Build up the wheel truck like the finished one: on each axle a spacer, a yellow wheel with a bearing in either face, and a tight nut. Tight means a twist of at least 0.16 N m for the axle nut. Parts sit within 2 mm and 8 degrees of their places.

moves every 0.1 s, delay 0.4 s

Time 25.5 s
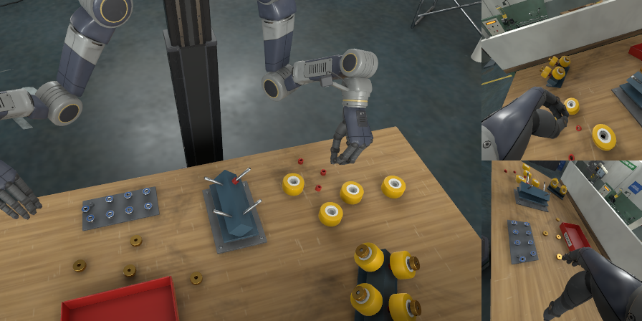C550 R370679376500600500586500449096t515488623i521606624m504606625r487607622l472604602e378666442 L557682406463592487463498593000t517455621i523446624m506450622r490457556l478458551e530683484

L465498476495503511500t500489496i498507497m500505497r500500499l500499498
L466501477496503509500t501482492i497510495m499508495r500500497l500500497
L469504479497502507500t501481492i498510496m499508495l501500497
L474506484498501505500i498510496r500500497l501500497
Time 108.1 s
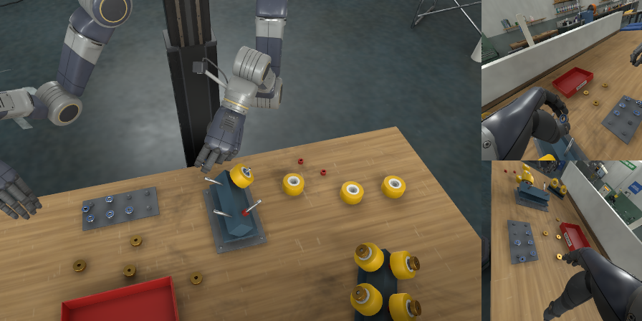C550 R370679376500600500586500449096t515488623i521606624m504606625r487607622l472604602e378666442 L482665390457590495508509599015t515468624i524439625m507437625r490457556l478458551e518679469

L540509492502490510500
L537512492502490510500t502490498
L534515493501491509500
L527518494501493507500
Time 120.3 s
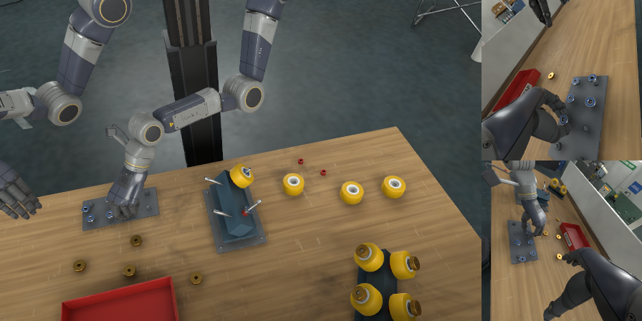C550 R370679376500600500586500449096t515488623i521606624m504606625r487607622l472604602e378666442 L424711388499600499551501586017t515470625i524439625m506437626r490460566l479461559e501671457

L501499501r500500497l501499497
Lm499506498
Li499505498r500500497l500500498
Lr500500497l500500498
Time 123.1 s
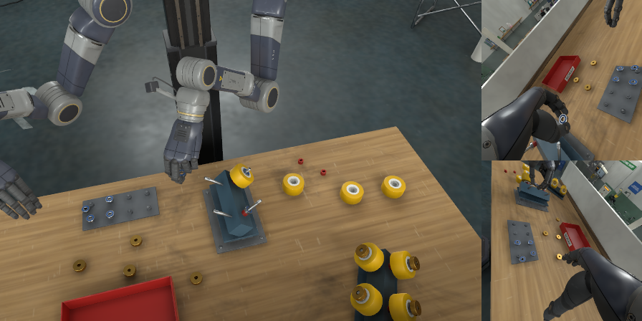C550 R370679376500600500586500449096t515488623i521606624m504606625r487607622l472604602e378666442 L465676392499600498528502596014t515467624i523439625m506437625r490457556l478458551e512676462

L551498506500492500500
L552499506500492500500
L551499506500493499500
L550498505500493499500
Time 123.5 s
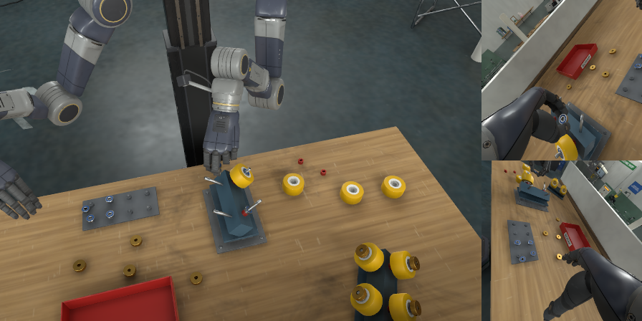C550 R370679376500600500586500449096t515488623i521606624m504606625r487607622l472604602e378666442 L490673395500600497515503599014t515467624i523439625m506437625r490457556l478458551e519679469

L549499505500492500500
L548501506500492500500
L548502506500493500500
L550502505499493500500
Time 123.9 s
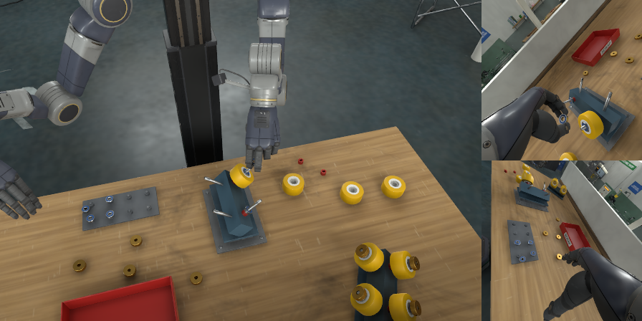C550 R370679376500600500586500449096t515488623i521606624m504606625r487607622l472604602e378666442 L512673397500600497503503600014t515467624i523439625m506437625r490457556l478458551e522681473

L549504505499492499500
L547506505500492499500
L548506505500493500500
L549506506500493500500
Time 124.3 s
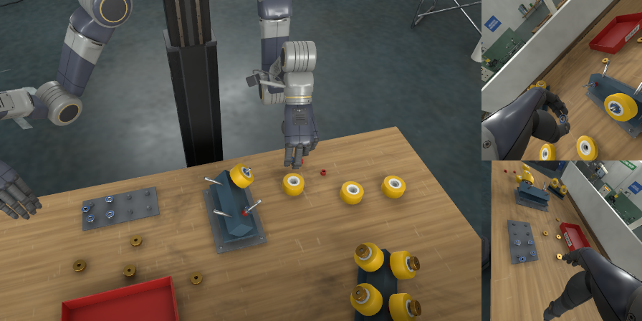C550 R370679376500600500586500449096t515488623i521606624m504606625r487607622l472604602e378666442 L534673399500600497492503600014t515467624i523439625m506437625r490457556l478458551e525681476

L549508506499493500500
L548510505499493500500
L547511505500492499500
L546512506500493499500m501506497
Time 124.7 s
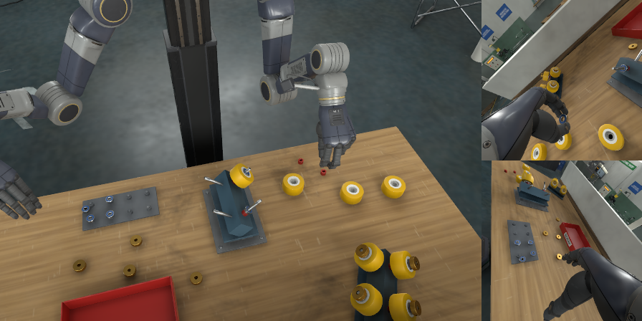C550 R370679376500600500586500449096t515488623i521606624m504606625r487607622l472604602e378666442 L552676401500600497482503598014t515467624i523439625m506437625r490457556l478458551e527681476

L546514507499493500500
L545516507499493500500
L541517507500494499500
L537518506500494499500
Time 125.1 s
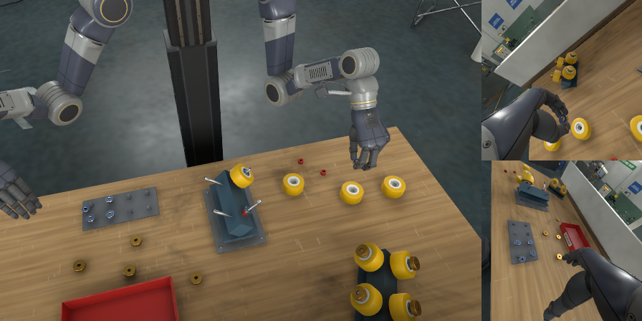C550 R370679376500600500586500449096t515488623i521606624m504606625r487607622l472604602e378666442 L574680403501600497471504596014t515467624i523439625m506437625r490457556l478458551e531680474

L531518504
L525519503499498500500
L519518503
L514516504500499499500
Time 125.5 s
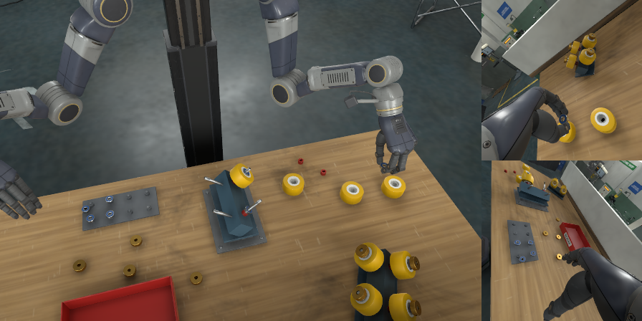C550 R370679376500600500586500449096t515488623i521606624m504606625r487607622l472604602e378666442 L595689406501600496461504592014t515467624i523440625m507437625r490457556l478458551e535679473

L509514504
L504513503
L501511501
L500509501
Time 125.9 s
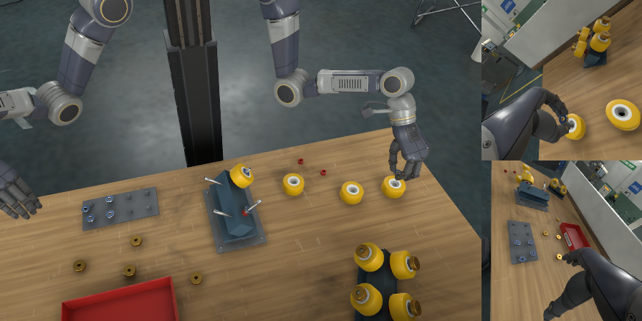C550 R370679376500600500586500449096t515488623i521606624m504606625r487607622l472604602e378666442 L604697406501600496459504591014t515467624i523440625m507437625r490457556l478458551e537678473

L500507501
L500506501
L500504501
hold
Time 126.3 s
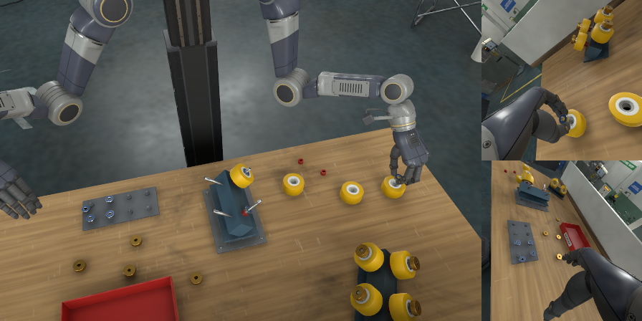C550 R370679376500600500586500449096t515488623i521606624m504606625r487607622l472604602e378666442 L605702407501600496459504591014t515467624i523440625m507437625r490457556l478458551e537679474

hold
hold
hold
hold
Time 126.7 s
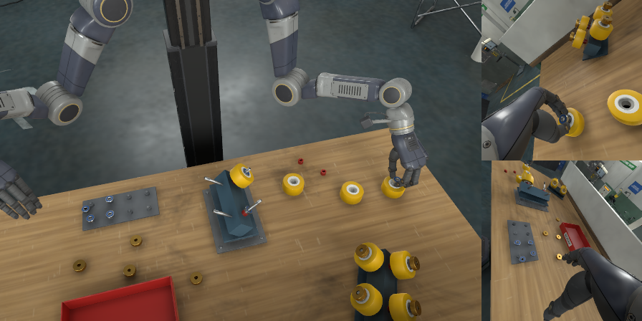C550 R370679376500600500586500449096t515488623i521606624m504606625r487607622l472604602e378666442 L605704407502600496459504591014t515467624i523440625m507437625r490457556l478458551e536679474

Lt502490497m499506498
hold
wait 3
L500500500
hold
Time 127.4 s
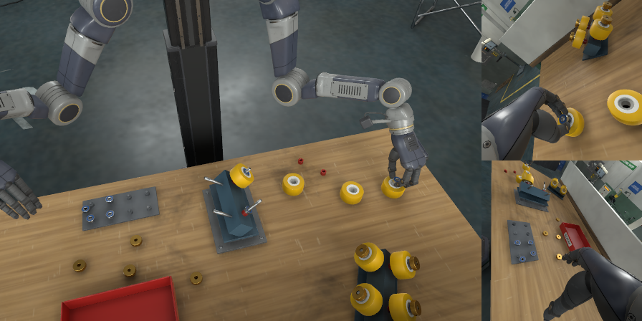C550 R370679376500600500586500449096t515488623i521606624m504606625r487607622l472604602e378666442 L605704407502600496459504591014t516467624i523439625m506437625r490457556l478458551e536679474

hold
hold
L500501501
hold
L500501500
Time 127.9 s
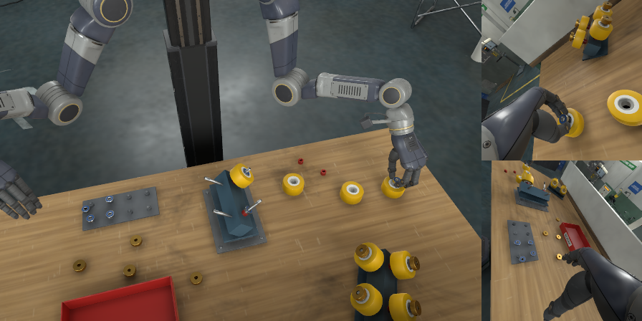C550 R370679376500600500586500449096t515488623i521606624m504606625r487607622l472604602e378666442 L605704407502600496459504591014t516467624i523439625m506437625r490457556l478458551e536679474

L500501500
hold
hold
hold
Lt500490497
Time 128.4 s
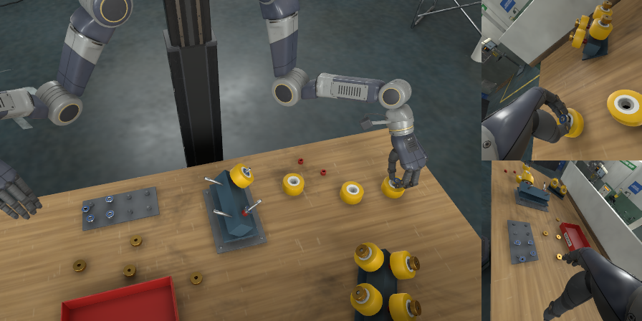C550 R370679376500600500586500449096t515488623i521606624m504606625r487607622l472604602e378666442 L605705406502600496459504591014t516467624i523439625m506437625r490457556l478458551e536679474

L500500501
hold
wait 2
L499499502
hold
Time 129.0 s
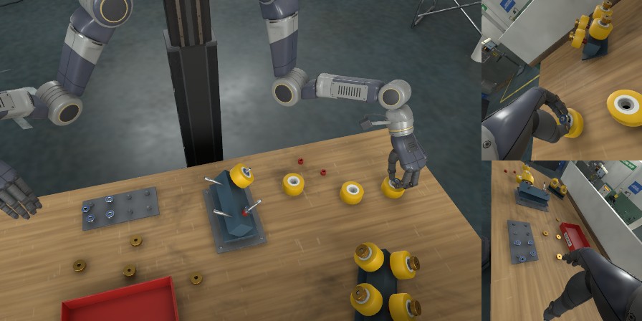C550 R370679376500600500586500449096t515488623i521606624m504606625r487607622l472604602e378666442 L605705406502600496459504591014t515467624i523439625m506437625r490457556l478458551e536679474

hold
hold
hold
hold
hold
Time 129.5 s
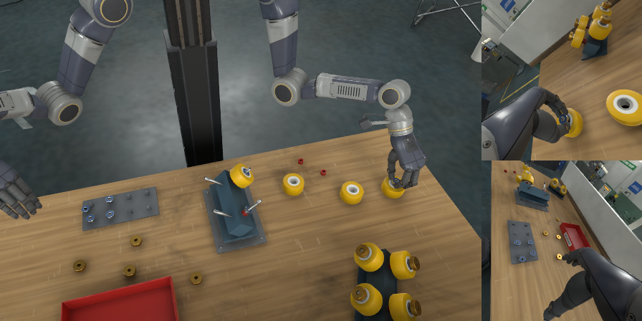C550 R370679376500600500586500449096t515488623i521606624m504606625r487607622l472604602e378666442 L604705407501600496459504591014t515467624i523439625m506437625r490457556l478458551e536679475

hold
Lt500495499i500502500m500503499
Lt499500500i500501500m500501500
Lt500502500i500499500m500498500
Lt500503500i500497500m500497500
Lt500503500i500495500m500496500
Lt500503500m500496500
Lt500503500i500496500m500498500r500501502l500501502
Lm500499500r500502506l500502505
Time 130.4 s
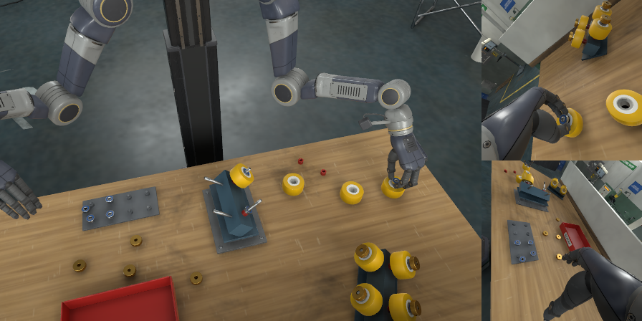C550 R370679376500600500586500449096t515488623i521606624m504606625r487607622l472604602e378666442 L604705407502600496459504591017t515470624i524439625m506436625r490457556l478458551e536679475

Lt500502500i500498500r500501504l500501504
Lr500503504
Lr500502504l501501503
hold
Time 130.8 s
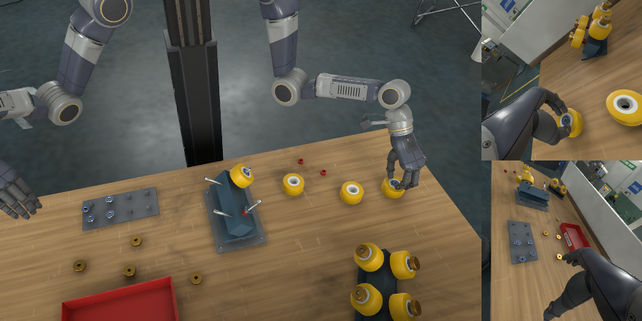C550 R370679376500600500586500449096t515488623i521606624m504606625r487607622l472604602e378666442 L604705407502600496459504591025t515473624i524434625m506432625r490458557l478459552e536679475

Ll501501503
Lr500500502
Ll500500502
Lr500499501
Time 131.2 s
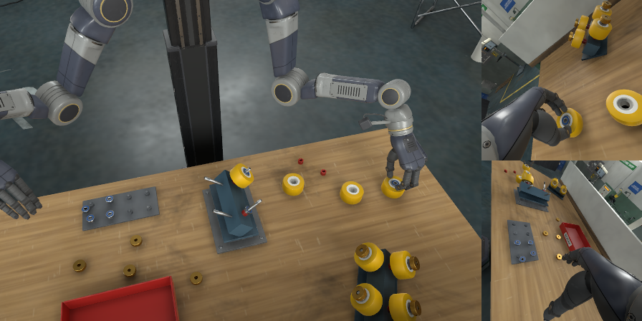C550 R370679376500600500586500449096t515488623i521606624m504606625r487607622l472604602e378666442 L604705407502600496459504591027t515474624i524432625m506432625r490460562l478460556e536679475

Lr500499501
Lt500509500i500491500m500491500
L501499500t500512500i500488500m500488500
Lt500507500i500493500m500493500
L501500500t500511500i500490500m500490500
Lt500516500i500484500m500484500
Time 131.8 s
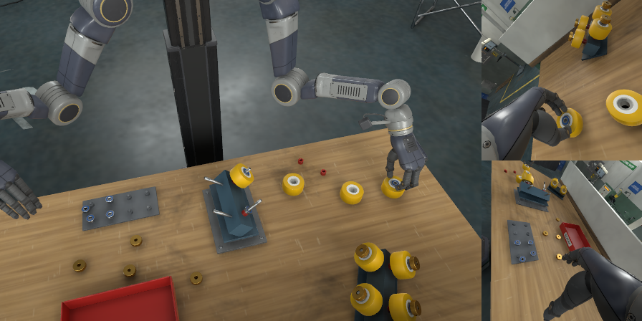C550 R370679376500600500586500449096t515488623i521606624m504606625r487607622l472604602e378666442 L604705407502600496459504591030t515476624i524431625m506431625r490460566l479461560e536679475

Lt500516500i500484500m500484500
hold
hold
hold
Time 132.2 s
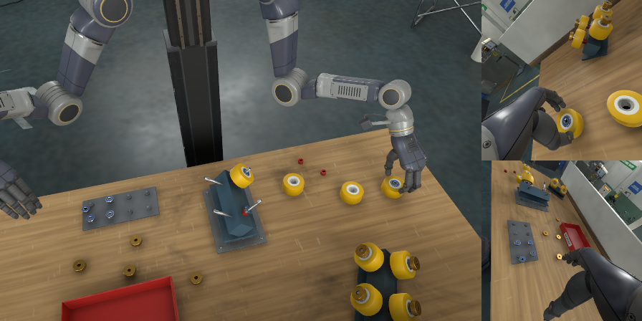C550 R370679376500600500586500449096t515488623i521606624m504606625r487607622l472604602e378666442 L605705406501600496459504591060t515490625i524416626m506416625r490460566l479461560e536679474

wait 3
L500502501
L500506502
L500509502
L500510502
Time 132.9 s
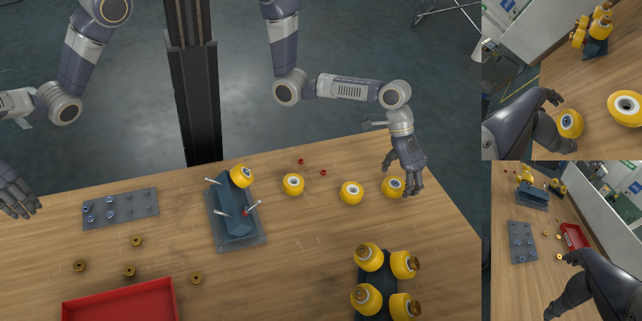C550 R370679376500600500586500449096t515488623i521606624m504606625r487607622l472604602e378666442 L605705406502600496459504591080t515501624i524406625m506406625r490460566l479461560e536679474

L500509501
L500509501
L500507501
hold
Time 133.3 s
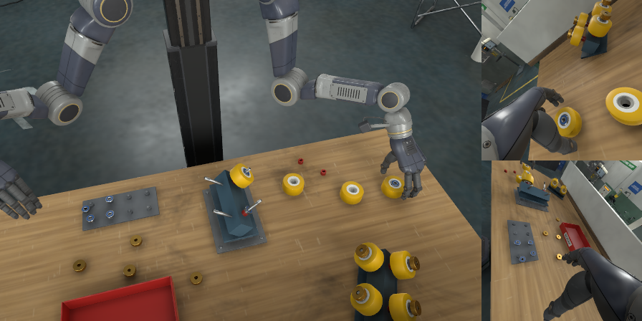C550 R370679376500600500586500449096t515488623i521606624m504606625r487607622l472604602e378666442 L605709407501600496459504591080t515501624i524406625m506406625r490460566l479461560e535680475

L500500501
Lt500496500i500504500m500504500
Lt500495500i500505500m500505500
Lt500495500i500505500m500505500
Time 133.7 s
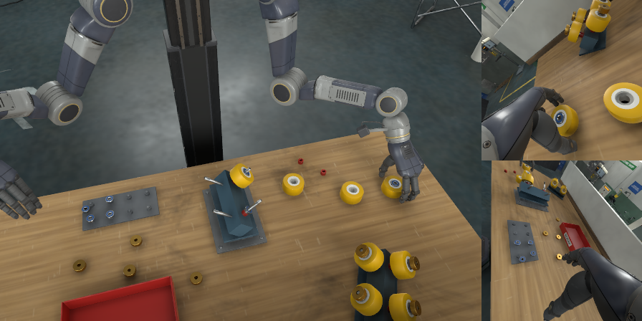C550 R370679376500600500586500449096t515488623i521606624m504606625r487607622l472604602e378666442 L605712406501600496459504591080t515501624i524406625m506406625r490460566l479461560e535680476

Lt500493500i500503500m500503500r500500499l500500499
Lt500497500i500503500m500503500r499500500l501500500
Lt500495500i500505500m500505500r499500500
Lt500496500i500505500m500505500r500500501
Lt500496500i500505500m500505500
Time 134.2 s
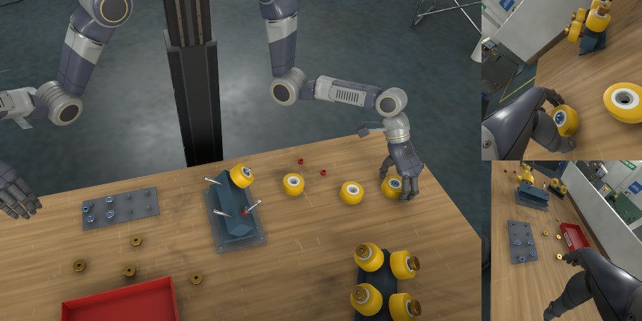C550 R370679376500600500586500449096t515488623i521606624m504606625r487607622l472604602e378666442 L605712406502600496459504591069t515495624i524411625m506411625r490460566l479461560e535680476

Lt500496500i500505500m500505500
Lt500496500i500505500m500505500
Lt500501500i500505500m501500500
Lt500496500i500502500m500502500r500500499
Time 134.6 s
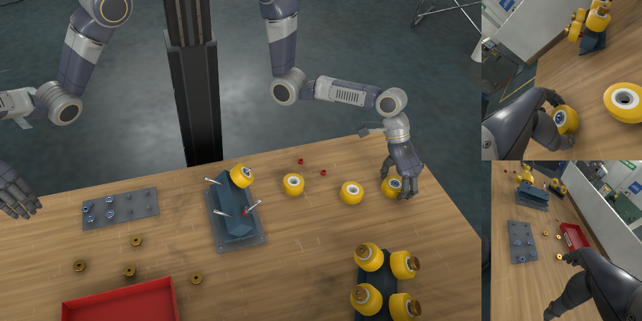C550 R370679376500600500586500449096t515488623i521606624m504606625r487607622l472604602e378666442 L605712406502600496459504591059t515490624i524416625m506416625r490460566l479461560e535680476

Lt501484498i499506499m500507498r500500497l500500498
Lt502472495i499511498m499513497l500500497
Lt502470494i499513498m500514496r500500497
Lt502470494i499515498m500516497r500500497l501500497
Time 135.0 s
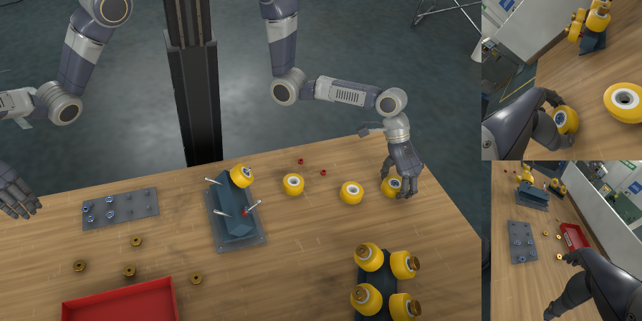C550 R370679376500600500586500449096t515488623i521606624m504606625r487607622l472604602e378666442 L605712406502600496459504591056t515490624i524420625m506418625r490460566l479461560e535680476

Lr500500497
Li498515498r500500497l501499498
Lr500500497l500500498
L500499501
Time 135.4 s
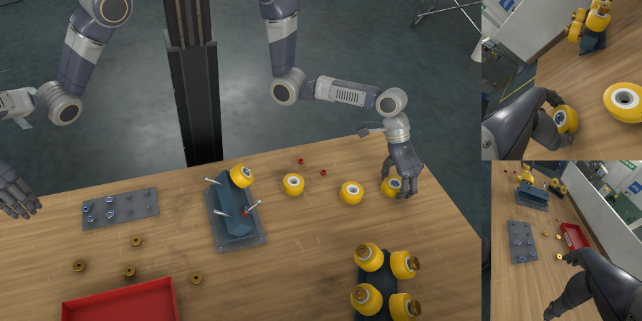C550 R370679376500600500586500449096t515488623i521606624m504606625r487607622l472604602e378666442 L605712406501600496459504591052t515487624i524420625m506419625r490460563l479461557e535680476

L500495501r500499497l500500498
L500491501
L500489500
L500488500r499499499l500499499
L498484499499501501500
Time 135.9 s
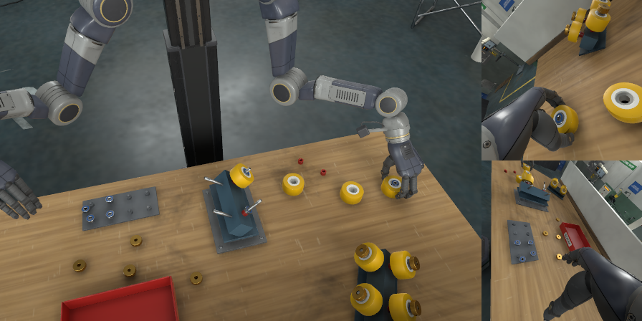C550 R370679376500600500586500449096t515488623i521606624m504606625r487607622l472604602e378666442 L604711407501600496459504591052t515487624i524421625m506420625r490460559l479461554e535680476

L495481498499501503500
L489480498499501505500r500499499l500499499
L484480497498501506500
L479480495497501507500
